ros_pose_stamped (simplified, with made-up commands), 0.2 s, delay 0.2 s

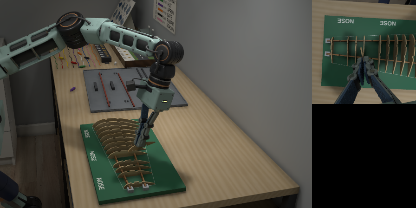R 516 -270 952, -27 0 -96, -30 95 8, 2. Base. Camera 253 -1248 1537, 27 87 -42, 96 -29 3
pose: {position: {x: 0.5158, y: -0.2701, z: 0.9519}, orientation: {x: 0.156, y: -0.978, z: -0.021, w: 0.135}}
gripper: {position: 0.0021}
base: {forward: 0.0000, left: 0.0000, turn_left: 0.000}

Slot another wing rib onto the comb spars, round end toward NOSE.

pose: {position: {x: 0.4858, y: -0.3436, z: 0.9338}, orientation: {x: 0.014, y: -0.986, z: -0.003, w: 0.165}}
gripper: {position: 0.0000}
base: {forward: 0.0000, left: 0.0002, turn_left: 0.000}
